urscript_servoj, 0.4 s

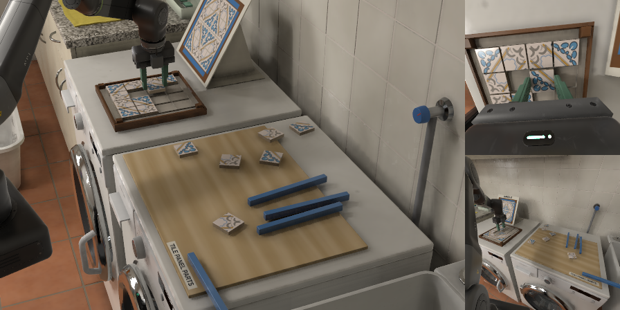R joints -30 62 51 6 61 -48, 680 304 47, 4 13 -99, 97 -26 0, 48. Torso joints 490. Base. Camera -176 -1273 928, 49 69 -54, 81 -59 -1
servoj([-0.5171, 1.0853, 0.8927, 0.1123, 1.0659, -0.8447])
rq_move(144)
set_torso([0.490])
set_base([0.000, 0.000, 0.0000])

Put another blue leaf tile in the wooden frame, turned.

servoj([-0.5167, 1.1004, 0.8954, 0.1136, 1.0479, -0.8474])
rq_move(162)
